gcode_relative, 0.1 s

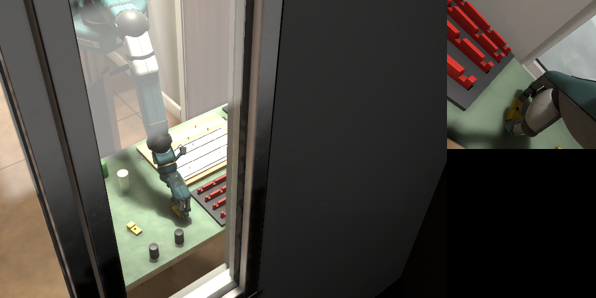R 536 -377 -2, -5 -7 -100, 84 -54 0, 29, tips 15 16 124, 15 75 125, 6 44 69. Base. Camera 1104 -1374 1257, -29 69 -66, 92 39 1

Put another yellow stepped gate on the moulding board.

G91 G1 X-0.4 Y-0.1 Z0.5 A3.0 B-2.6 C-5.7 S14.1
